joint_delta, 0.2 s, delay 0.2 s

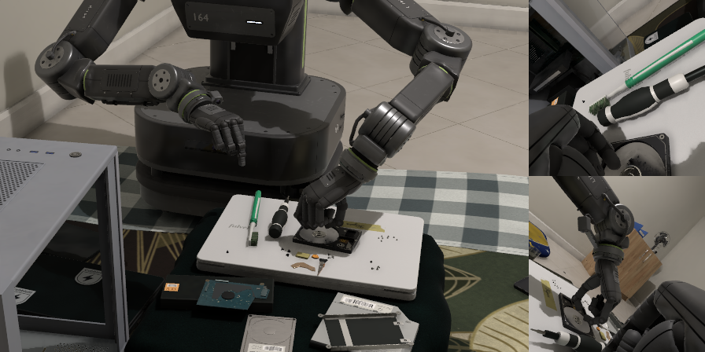R joints 46 22 -71 107 -157 35 -151, 469 128 307, 29 45 -84, 45 71 54, 0, tips 18 37 67, 15 39 104, 5 36 62, -8 34 56, -19 32 50. L joints 56 53 -64 74 -78 58 125, 558 292 242, 0 1 -100, -47 88 0, 5, tips 15 -26 91, 15 -51 92, 5 -36 62, -9 -33 56, -18 -33 50. Torso joints 105. Camera 1714 485 891, -88 -22 -43, -25 97 2

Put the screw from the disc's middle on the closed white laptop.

Rt500500500i499501501m500500501r500500500l500500500 L497496499493500496494499t500499500i500500499m500500500r500499500l500500500
